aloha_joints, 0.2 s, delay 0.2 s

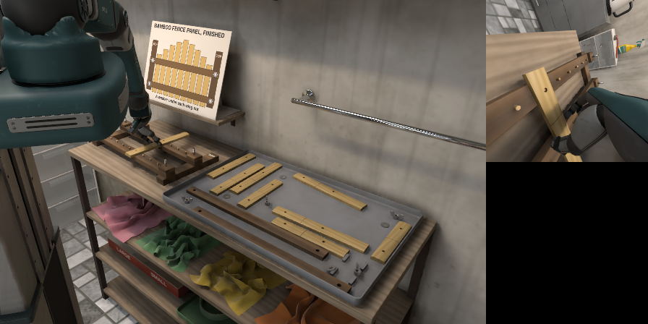R joints -81 94 51 -1 -56, 186 676 61, 52 13 -84, -54 81 -21, 26, tips 15 18 125, 15 75 125, 6 44 71. Torso joints 912. Base. Camera 202 -667 650, 21 86 -46, 97 -23 0
[-1.415, 1.637, 0.886, -0.023, -0.975, 0.27, 0.015, 0.018, 0.125, 0.015, 0.075, 0.125, 0.006, 0.044, 0.071, 0.912, 0.000, 0.000, 0.000]

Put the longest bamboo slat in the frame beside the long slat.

[-1.415, 1.616, 0.911, -0.027, -0.974, 0.27, 0.015, 0.018, 0.125, 0.015, 0.075, 0.125, 0.006, 0.044, 0.074, 0.912, 0.000, 0.000, 0.000]
